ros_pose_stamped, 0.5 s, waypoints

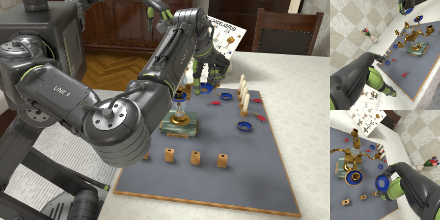R 482 -119 272, 1 0 -100, 73 68 0, 49, tips 15 14 124, 23 78 125, 6 77 125, -10 43 55, -22 42 51. L 378 364 298, 13 -11 -98, -76 63 -18, 96, tips 15 12 123, 24 -106 124, 6 -106 126, -10 -40 66, -22 -39 60. Base. Camera 321 -767 616, 6 84 -54, 100 -6 1
right_pose: {position: {x: 0.4820, y: -0.1193, z: 0.2722}, orientation: {x: 0.398, y: 0.918, z: 0.001, w: 0.003}}
right_gripper: {position: 0.0490}
right_thumb: {thumb_x: 0.0148, thumb_y: 0.0136, thumb_z: 0.1244}
right_index: {index_x: 0.0234, index_y: 0.0780, index_z: 0.1253}
right_middle: {middle_x: 0.0057, middle_y: 0.0772, middle_z: 0.1253}
right_ring: {ring_x: -0.0098, ring_y: 0.0435, ring_z: 0.0555}
right_little: {little_x: -0.0220, little_y: 0.0419, little_z: 0.0506}
left_pose: {position: {x: 0.3784, y: 0.3641, z: 0.2985}, orientation: {x: -0.422, y: 0.902, z: -0.080, w: 0.036}}
left_gripper: {position: 0.0960}
left_thumb: {thumb_x: 0.0150, thumb_y: 0.0123, thumb_z: 0.1229}
left_index: {index_x: 0.0237, index_y: -0.1057, index_z: 0.1243}
left_middle: {middle_x: 0.0059, middle_y: -0.1061, middle_z: 0.1256}
left_ring: {ring_x: -0.0101, ring_y: -0.0400, ring_z: 0.0663}
left_little: {little_x: -0.0215, little_y: -0.0387, little_z: 0.0598}
base: {forward: 0.0000, left: 0.0000, turn_left: 0.000}

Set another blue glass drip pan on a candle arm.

right_pose: {position: {x: 0.4112, y: -0.0727, z: 0.2816}, orientation: {x: 0.311, y: 0.950, z: 0.001, w: 0.000}}
right_gripper: {position: 0.0341}
right_thumb: {thumb_x: 0.0164, thumb_y: 0.0285, thumb_z: 0.1225}
right_index: {index_x: 0.0224, index_y: 0.0699, index_z: 0.1243}
right_middle: {middle_x: 0.0062, middle_y: 0.0700, middle_z: 0.1231}
right_ring: {ring_x: -0.0099, ring_y: 0.0428, ring_z: 0.0556}
right_little: {little_x: -0.0215, little_y: 0.0415, little_z: 0.0510}
left_pose: {position: {x: 0.3784, y: 0.3640, z: 0.3045}, orientation: {x: -0.422, y: 0.902, z: -0.080, w: 0.036}}
left_thumb: {thumb_x: 0.0146, thumb_y: 0.0120, thumb_z: 0.1225}
left_index: {index_x: 0.0241, index_y: -0.1059, index_z: 0.1240}
left_middle: {middle_x: 0.0058, middle_y: -0.1061, middle_z: 0.1254}
left_little: {little_x: -0.0212, little_y: -0.0387, little_z: 0.0598}
